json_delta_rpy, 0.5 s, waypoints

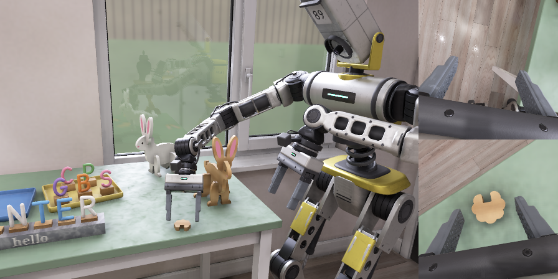R 585 -106 787, 30 48 -83, 84 -54 -1, 71. L 421 114 909, 38 -9 -92, -21 -98 1, 80. Base. Camera 967 653 1267, -50 -82 -28, -86 52 2

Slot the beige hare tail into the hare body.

{"right": {"position": {"x": 3.2, "y": 6.5, "z": -10.6}, "rotation": {"roll": -0.1, "pitch": -0.2, "yaw": 0.0}}, "left": {"position": {"x": -0.1, "y": -0.2, "z": 0.3}}, "base": {"forward": -0.1, "left": 0.0, "turn_left": 0.0}}
